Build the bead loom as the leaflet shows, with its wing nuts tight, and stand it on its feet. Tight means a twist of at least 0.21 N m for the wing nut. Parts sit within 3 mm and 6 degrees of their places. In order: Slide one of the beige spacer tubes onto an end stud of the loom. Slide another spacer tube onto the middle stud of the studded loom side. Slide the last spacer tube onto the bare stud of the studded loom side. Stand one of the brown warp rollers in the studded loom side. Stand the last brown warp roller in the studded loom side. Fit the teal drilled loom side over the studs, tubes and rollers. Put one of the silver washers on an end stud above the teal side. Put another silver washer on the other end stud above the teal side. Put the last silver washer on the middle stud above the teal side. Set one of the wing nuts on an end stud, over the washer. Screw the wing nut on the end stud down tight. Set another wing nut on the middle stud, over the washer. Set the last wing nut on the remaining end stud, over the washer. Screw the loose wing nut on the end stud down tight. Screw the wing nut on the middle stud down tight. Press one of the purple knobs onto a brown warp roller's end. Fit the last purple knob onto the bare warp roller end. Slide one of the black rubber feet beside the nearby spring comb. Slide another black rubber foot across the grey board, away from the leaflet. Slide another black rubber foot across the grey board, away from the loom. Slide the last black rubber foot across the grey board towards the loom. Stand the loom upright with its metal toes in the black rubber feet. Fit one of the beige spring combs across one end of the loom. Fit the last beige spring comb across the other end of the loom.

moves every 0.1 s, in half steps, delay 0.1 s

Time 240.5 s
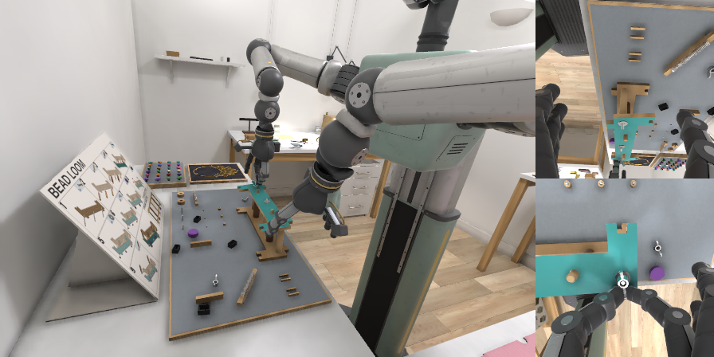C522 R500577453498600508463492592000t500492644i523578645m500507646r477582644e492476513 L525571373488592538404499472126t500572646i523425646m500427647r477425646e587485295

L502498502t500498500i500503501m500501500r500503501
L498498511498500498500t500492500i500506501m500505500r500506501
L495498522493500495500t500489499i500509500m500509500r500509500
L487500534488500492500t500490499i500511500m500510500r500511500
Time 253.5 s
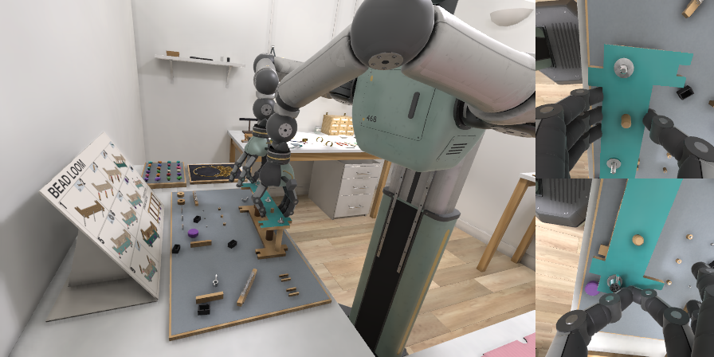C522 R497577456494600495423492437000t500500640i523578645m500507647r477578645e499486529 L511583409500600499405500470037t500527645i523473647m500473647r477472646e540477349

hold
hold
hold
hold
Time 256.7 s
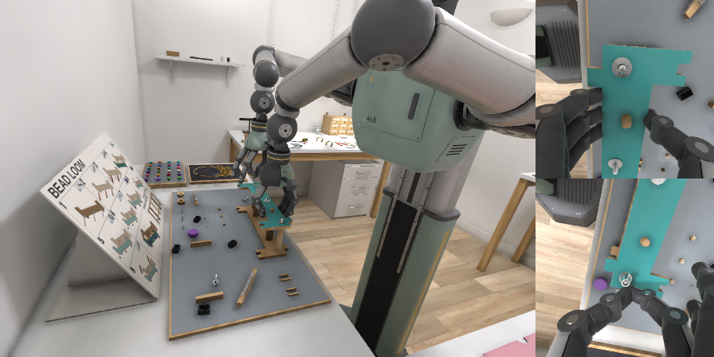C522 R498572455500600500423500436000t500500641i523578645m500507648r477578645e498479525 L511583409500600499405500469036t500527645i523473647m500473647r477473646e540477349

hold
R504498499
hold
Rt500503499m500488494
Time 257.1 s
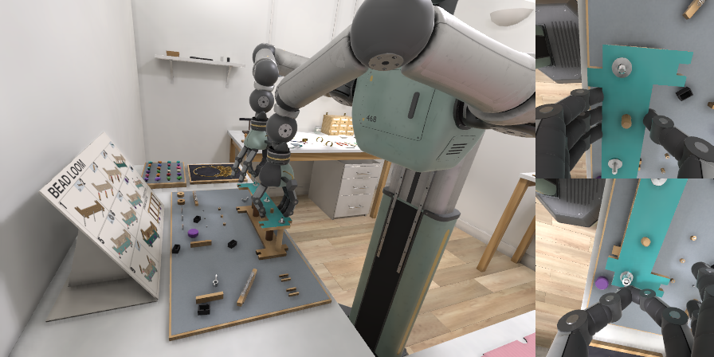C522 R498571455501600501423501436000t500500641i523578645m500507648r477578645e498478525 L511583409500600499405500469036t500527645i523473647m500473647r477473646e540477349

Rt500493504i500499500m500493497r500499500
Rt500471511i500498501m500513505r500498501
Rt500444509i500497501m500543504r500497501
Rt500438503i500497501m500557500r500497501
Rt500451496m500547497
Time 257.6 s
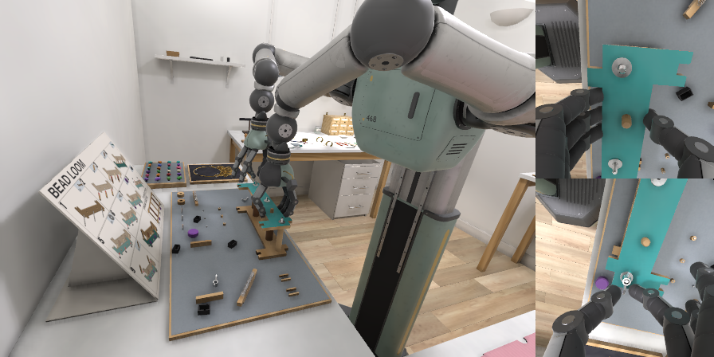C522 R498571455501600501423501436024t500478651i523576646m500520652r477576646e498478525 L511583409500600499405500469036t500527645i523473647m500473647r477473646e540477349

Rt500469493m500525496
Rt500482494m500518495
Rt500491496
R502498500500496500500i500498500m500504497r500497500
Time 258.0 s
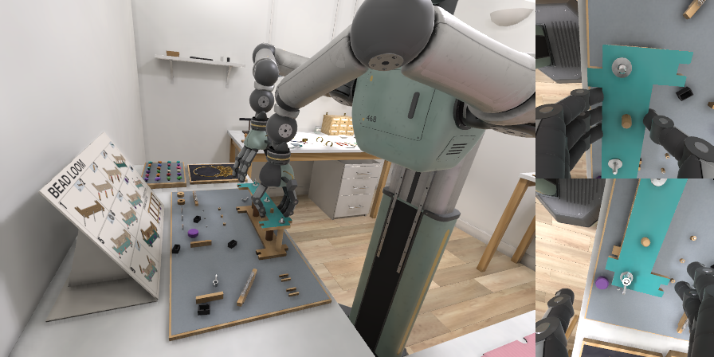C522 R498571455501600501423501436123t500429647i523574646m500569648r477574646e498478525 L511583409500600499405500469036t500527645i523473647m500473647r477473646e540477349

R502498498500478500500t500502499i500494500m500496499r500494500
R502498498500456500500t500506499i500492500m500491500r500491500
R502498500500428500500t500509500i500490500m500490500r500490500
R502500500500408500500t500510500i500490500m500490500r500490500e500496498
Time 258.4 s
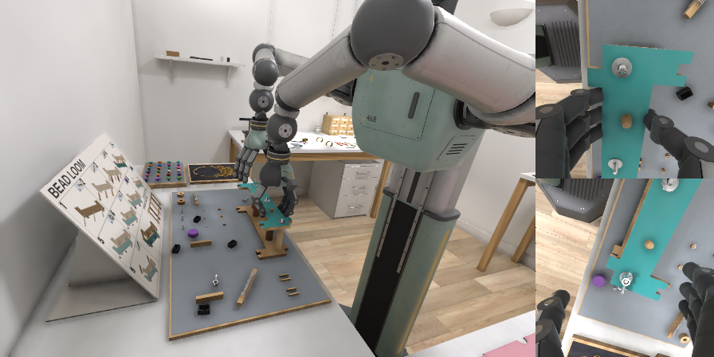C522 R498571455501600501440501420116t500431645i523567647m500565647r477566647e498478525 L511583409500600499405500469036t500527645i523473647m500473647r477473646e540477349

R504500499500400500500t500509500i500489500m500490500r500490500e499494496
R502498498500396502500t500507500i500489500m500489500r500489500e499496496
R502498500500396502500t500506499i500489500m500488500r500489500e500498498
R502498500500396500500t500506499i500489500m500488500r500488500e500498500
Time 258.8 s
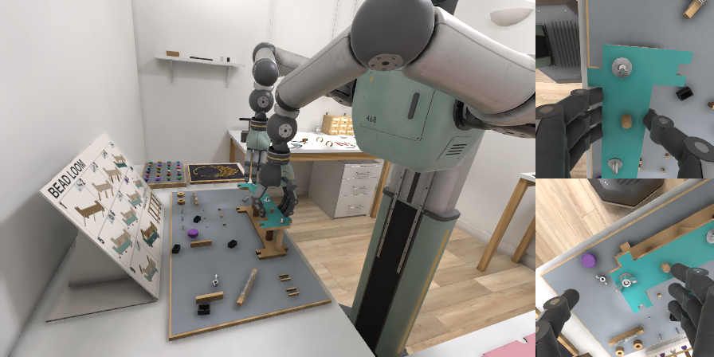C522 R498571456500600501502501400096t500440646i523555647m500554647r477555647e498477524 L511583409500600499405500469036t500527645i523473647m500473647r477473646e540477349

R502498498500398500500t500507499i500489500m500489500r500488500e498496498
R502498498500398500500t500508500i500488500m500489500r500488500e498496498
R503498497500398500500t500509500i500488500m500488500r500488500e500496498
R504500499500398500500t500510500i500488500m500488500r500488500e500498498
